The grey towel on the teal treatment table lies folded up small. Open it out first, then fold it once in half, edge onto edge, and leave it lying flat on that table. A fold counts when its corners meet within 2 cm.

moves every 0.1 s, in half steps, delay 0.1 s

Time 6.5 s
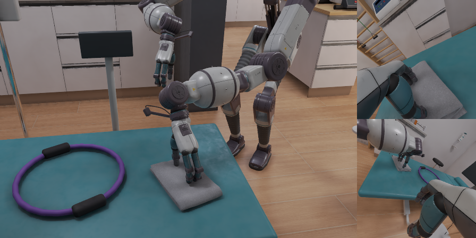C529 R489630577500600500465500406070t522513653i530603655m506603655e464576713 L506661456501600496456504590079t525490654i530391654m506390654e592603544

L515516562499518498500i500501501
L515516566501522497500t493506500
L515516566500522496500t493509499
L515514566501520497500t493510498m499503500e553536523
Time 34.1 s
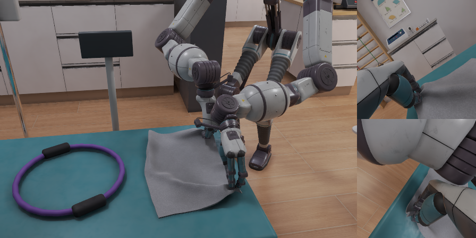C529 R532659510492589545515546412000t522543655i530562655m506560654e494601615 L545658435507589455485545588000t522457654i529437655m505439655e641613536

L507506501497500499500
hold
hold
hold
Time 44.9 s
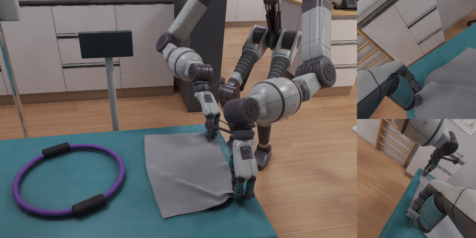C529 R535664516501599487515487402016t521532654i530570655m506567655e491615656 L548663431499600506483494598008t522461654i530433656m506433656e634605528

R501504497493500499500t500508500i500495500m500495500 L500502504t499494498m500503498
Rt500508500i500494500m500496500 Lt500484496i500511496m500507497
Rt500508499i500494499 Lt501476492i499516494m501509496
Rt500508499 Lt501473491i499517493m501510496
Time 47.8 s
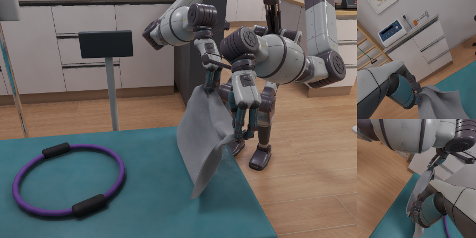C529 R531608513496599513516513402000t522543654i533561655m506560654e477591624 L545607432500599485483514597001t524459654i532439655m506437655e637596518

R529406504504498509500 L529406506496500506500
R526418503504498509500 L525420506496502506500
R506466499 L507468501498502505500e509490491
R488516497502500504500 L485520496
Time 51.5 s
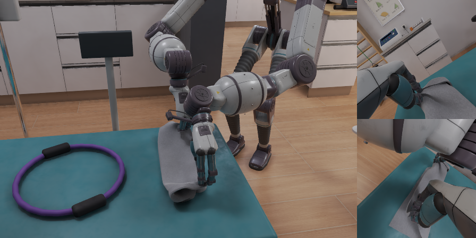C529 R508647508493593536515537408000t522542654i533561655m506560654e481594621 L521647429507593465483536592000t524459654i533438655m506437655e615603530

R521400507492500502500e481480503 L521398498514488502500
R522398505492500502500e479476499 L522394496516488501500
R523398506491498500500 L522394496516488501500
R529398508492498502500 L528396498516488501500
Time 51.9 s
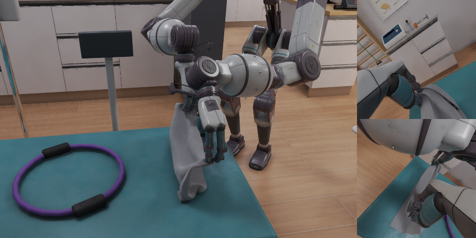C529 R512626509491595529515530406000t522542654i533561655m506560654e476589622 L526625429507597476475525594000t523459654i533439655m506437655e616598525

R532396507492500502500 L531394500518488500500e491460469
R537400508492500502500 L536398500518488500500e492456466
R540402509492500502500 L539398499517488498500e493456468
R542404508494500501500 L542400499517488498500e491456469
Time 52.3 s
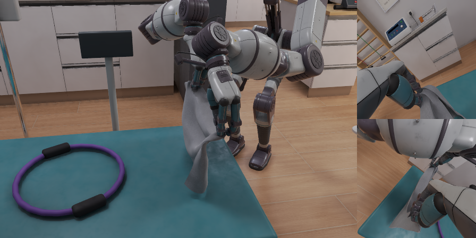C529 R520604511490597522515523404000t522542654i533561655m506560654e473584620 L533603430508599488467514593000t523459654i532439655m506437655e615591519

R542406508494498501500 L542402499515488499500e491454469
R535416507494498501500 L538414499515488499500
R528434507496500502500 L530430501513490498500
R518464505498500501500 L515460499
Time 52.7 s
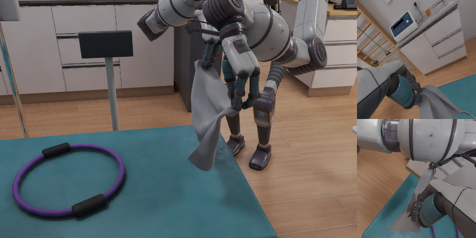C529 R528585512488598516516518403000t522543654i533561655m506560654e473579614 L541584430508600499460504591000t523459654i532439655m506438655e614582513

hold
L500500500
R497500499
hold
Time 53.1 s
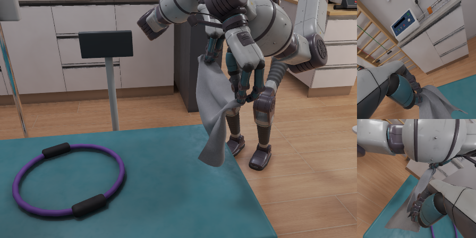C529 R529582512488598516516517403000t522543654i533561655m506560654e474577612 L543581430509600501458503591000t523459654i532439655m506438655e613579511

hold
Le492506506
R500498500 L500498500
hold
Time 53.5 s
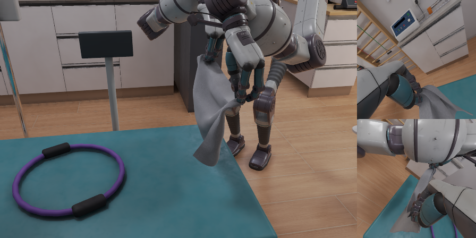C529 R529582512488598516516518403000t522543654i533561655m506560654e473577612 L543581430509600501458502591000t523459654i532439655m506438655e612580512

R500498500
hold
hold
hold
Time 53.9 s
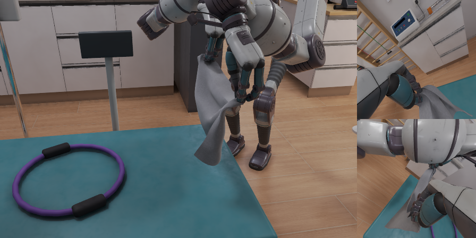C529 R529581513488598516516518403000t522543654i533561655m506560654e473577612 L543581430509600501458503591000t523459654i532439655m506438655e612580512

hold
hold
hold
hold
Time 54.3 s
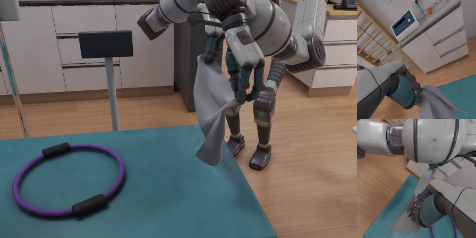C529 R529582512488598516516518403000t522543654i533561655m506560654e473577612 L543581430509600501458503591000t523459654i532439655m506438655e612580512

hold
hold
hold
hold
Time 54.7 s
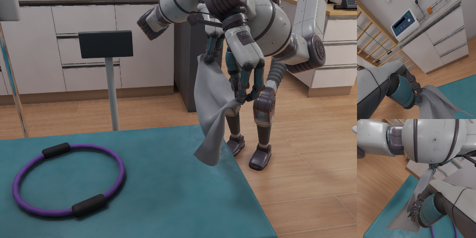C529 R529582512488598516516518403000t522543654i533561655m506560654e473577612 L543581430509600501458503591000t523459654i532439655m506438655e612580512

hold
hold
hold
hold
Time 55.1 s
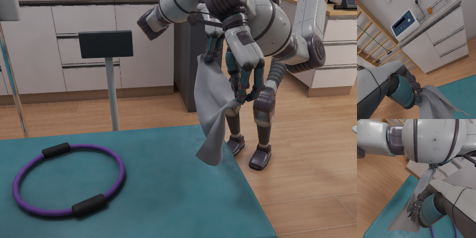C529 R529582512488598516516518403000t522543654i533561655m506560654e473577612 L543581430509600501458503591000t523459654i532439655m506438655e612580512

hold
hold
hold
hold
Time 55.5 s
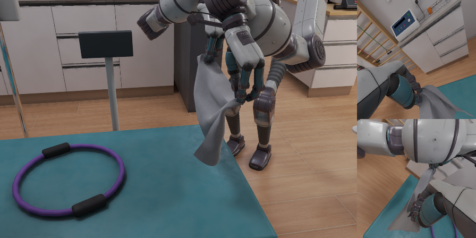C529 R529582512488598516516518403000t522543654i533561655m506560654e473577612 L543581430509600501458503591000t523459654i532439655m506438655e612580512

hold
hold
hold
hold
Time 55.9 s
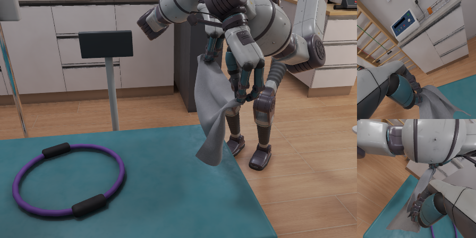C529 R529582512488598516516518403000t522543654i533561655m506560654e473577612 L543581430509600501458503591000t523459654i532439655m506438655e612580512

hold
hold
hold
hold
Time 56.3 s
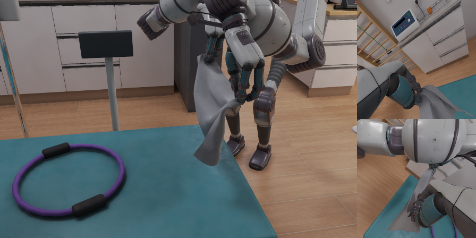C529 R529582512488598516516518403000t522543654i533561655m506560654e473577612 L543581430509600501458503591000t523459654i532439655m506438655e612580512

hold
hold
hold
hold
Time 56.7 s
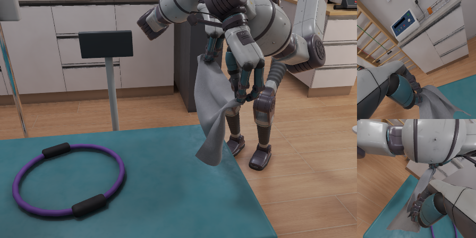C529 R529582512488598516516518403000t522543654i533561655m506560654e473577612 L543581430509600501458503591000t523459654i532439655m506438655e612580512

hold
hold
hold
hold
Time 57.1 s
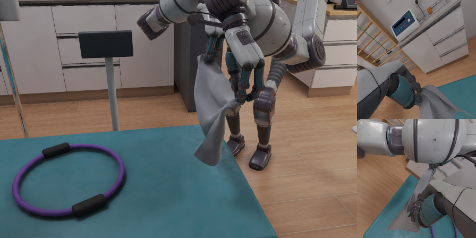C529 R529582512488598516516518403000t522543654i533561655m506560654e473577612 L543581430509600501458503591000t523459654i532439655m506438655e612580512

hold
hold
hold
hold
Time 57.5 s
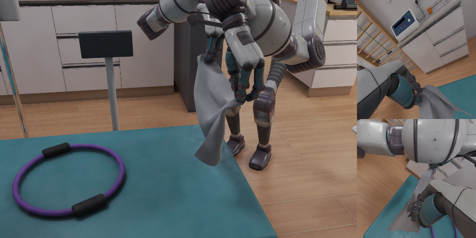C529 R529582512488598516516518403000t522543654i533561655m506560654e473577612 L543581430509600501458503591000t523459654i532439655m506438655e612580512

hold
hold
hold
hold
R480498496497502508500 L479498497497504508500
